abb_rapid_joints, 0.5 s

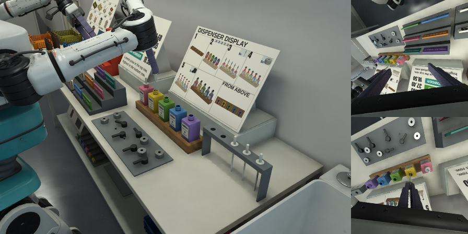R joints 104 22 -93 76 -93 98 -83, 575 -156 1041, 19 -18 -96, 70 72 0, 7. L joints 92 55 -74 91 -67 74 -164, 540 174 1090, 21 -60 -77, 41 77 -48, 128. Torso joints 364. Base. Camera -177 -895 1445, 66 55 -51, 64 -77 0
T_ROB_R: MoveAbsJ [103.9,22.0,-92.8,76.1,-93.3,97.6,-83.3], vmax, fine, tool0;
T_ROB_R: g_MoveTo 6.6;
T_ROB_L: MoveAbsJ [91.6,54.7,-73.6,91.3,-67.4,74.5,-163.5], vmax, fine, tool0;
T_ROB_L: g_MoveTo 128.0;
Set_torso [363.6];
Set_base [0.0,0.0,0.0];

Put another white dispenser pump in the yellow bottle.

T_ROB_R: MoveAbsJ [102.8,22.3,-93.3,76.8,-93.9,96.5,-82.7], vmax, fine, tool0;
T_ROB_R: g_MoveTo 0.0;
Set_base [-0.1,0.1,0.0];
